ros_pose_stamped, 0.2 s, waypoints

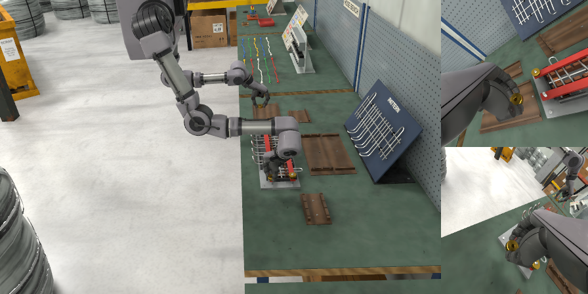R 419 -266 93, 0 0 -100, -40 92 0, 23, tips 15 27 124, 22 65 126, 5 65 125, -12 42 56, -28 39 52. L 402 303 121, 0 0 -100, -97 -24 0, 22, tips 15 -27 124, 22 -64 125, 5 -64 125, -12 -43 56, -28 -40 51. Base. Camera 341 -1437 955, -8 85 -52, 100 5 -7
right_pose: {position: {x: 0.4185, y: -0.2657, z: 0.0934}, orientation: {x: -0.205, y: 0.979, z: 0.002, w: 0.002}}
right_gripper: {position: 0.0227}
right_thumb: {thumb_x: 0.0152, thumb_y: 0.0271, thumb_z: 0.1241}
right_index: {index_x: 0.0220, index_y: 0.0645, index_z: 0.1258}
right_middle: {middle_x: 0.0050, middle_y: 0.0651, middle_z: 0.1252}
right_ring: {ring_x: -0.0117, ring_y: 0.0424, ring_z: 0.0557}
right_little: {little_x: -0.0276, little_y: 0.0394, little_z: 0.0517}
left_pose: {position: {x: 0.4016, y: 0.3027, z: 0.1209}, orientation: {x: -0.789, y: 0.614, z: 0.002, w: 0.000}}
left_gripper: {position: 0.0224}
left_thumb: {thumb_x: 0.0151, thumb_y: -0.0267, thumb_z: 0.1237}
left_index: {index_x: 0.0220, index_y: -0.0641, index_z: 0.1250}
left_middle: {middle_x: 0.0050, middle_y: -0.0641, middle_z: 0.1252}
left_ring: {ring_x: -0.0118, ring_y: -0.0426, ring_z: 0.0557}
left_little: {little_x: -0.0277, little_y: -0.0401, little_z: 0.0508}
base: {forward: 0.0000, left: 0.0000, turn_left: 0.000}

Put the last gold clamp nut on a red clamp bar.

right_pose: {position: {x: 0.4265, y: -0.2215, z: 0.0930}, orientation: {x: -0.445, y: 0.896, z: 0.000, w: 0.000}}
right_gripper: {position: 0.0088}
right_thumb: {thumb_x: 0.0166, thumb_y: 0.0398, thumb_z: 0.1212}
right_index: {index_x: 0.0210, index_y: 0.0570, index_z: 0.1235}
right_middle: {middle_x: 0.0050, middle_y: 0.0600, middle_z: 0.1232}
right_ring: {ring_x: -0.0116, ring_y: 0.0424, ring_z: 0.0557}
right_little: {little_x: -0.0272, little_y: 0.0389, little_z: 0.0523}
left_pose: {position: {x: 0.4162, y: 0.2564, z: 0.0963}, orientation: {x: -0.771, y: 0.636, z: -0.002, w: 0.000}}
left_gripper: {position: 0.0076}
left_thumb: {thumb_x: 0.0160, thumb_y: -0.0398, thumb_z: 0.1200}
left_index: {index_x: 0.0220, index_y: -0.0581, index_z: 0.1233}
left_middle: {middle_x: 0.0050, middle_y: -0.0567, middle_z: 0.1223}
left_ring: {ring_x: -0.0115, ring_y: -0.0418, ring_z: 0.0563}
left_little: {little_x: -0.0273, little_y: -0.0391, little_z: 0.0517}
base: {forward: 0.0000, left: -0.0003, turn_left: 0.000}
